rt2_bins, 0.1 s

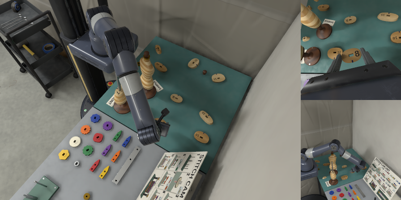R 532 -204 93, -14 61 -78, 98 22 -1, 60. Base. Camera 727 -592 986, -28 44 -85, 84 55 1

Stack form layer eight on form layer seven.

0 127 128 132 128 127 125 129 128 128 128
